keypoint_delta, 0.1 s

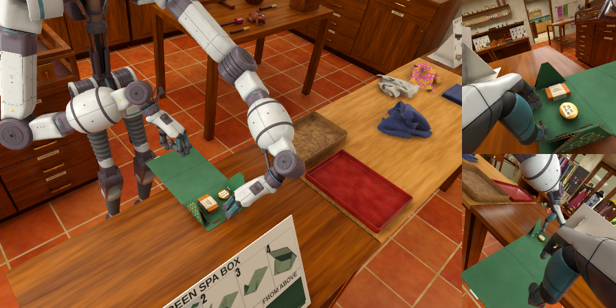R -129 876 941, 9 99 -7, 83 -11 -55, 39, tips 23 17 147, 22 98 146, 8 54 93. L 103 943 747, -26 95 18, 72 7 69, 44, tips 21 -26 153, 30 -90 155, 6 -91 154. Base. Camera 968, 6 68 73, 100 -9 0

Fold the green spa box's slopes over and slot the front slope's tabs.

R489514545513500494490500489t501505489i501496492m500500500 L499510500504500506497500500t498501501i500500500m499494502 B500500500
